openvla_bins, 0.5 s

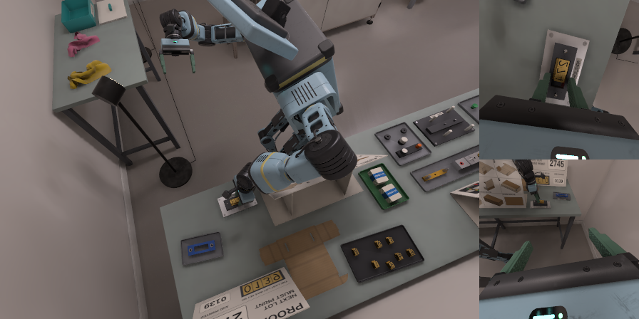R -255 -378 959, 16 99 5, -92 16 -35, 110. L -2 165 966, -17 53 83, -34 -82 45, 34. Base. Camera 988, -8 -45 -89

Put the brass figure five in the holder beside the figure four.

128 128 128 128 128 128 255 123 141 58 127 114 96 79 128 128 128
